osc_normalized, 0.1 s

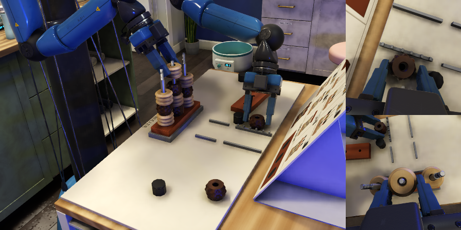R 474 -12 176, 54 16 -83, 27 -96 -2, 44. L 664 120 29, 21 -50 -84, -92 -38 0, 50. Base. Camera 1149 -620 559, -64 58 -50, 70 71 -7

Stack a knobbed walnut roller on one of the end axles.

[-0.001, 0.002, -0.038, 0.000, 0.000, 0.000, 0.28, 0.000, 0.001, -0.002, 0.000, 0.000, 0.000, 0.79, 0.000, 0.000, 0.000]
